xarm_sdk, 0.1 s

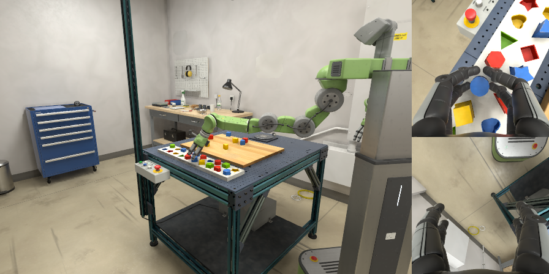R 451 -364 89, 0 0 -100, 0 100 0, 126, tips 18 -74 147, 18 74 147, -18 74 147, -18 -74 147. L 373 840 59, 20 46 -87, 91 -40 0, 4, tips 18 12 143, 18 -8 142, -18 -25 147, -18 24 147. Base. Camera -969 904 523, 96 -11 -25, -11 -99 -1
right.set_servo_cartesian([450.8, -363.7, 89.5, -180.0, -0.1, 180.0])
right.set_gripper_position(850)
right.move_thumb(18.4, -73.8, 146.7)
right.move_index(18.4, 73.7, 146.7)
right.move_middle(-18.4, 73.7, 146.7)
right.move_ring(-18.4, -73.7, 146.7)
left.set_servo_cartesian([372.9, 839.7, 58.7, 179.9, -30.1, 66.2])
left.set_gripper_position(25)
left.move_thumb(18.3, 11.5, 143.1)
left.move_index(18.4, -8.2, 142.0)
left.move_middle(-18.4, -25.5, 146.6)
left.move_ring(-18.4, 23.7, 146.7)
base.move(0.0, 0.0, 0.0)

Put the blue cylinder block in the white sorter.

right.set_servo_cartesian([450.8, -363.6, 89.6, -180.0, 0.0, 180.0])
left.set_servo_cartesian([373.5, 839.3, 52.3, 179.8, -30.1, 66.1])
left.set_gripper_position(205)
left.move_thumb(18.3, 24.5, 147.1)
left.move_index(18.4, -25.2, 147.0)
left.move_middle(-18.4, -24.5, 146.6)
left.move_ring(-18.4, 24.7, 146.8)
base.move(0.1, -0.1, 0.0)
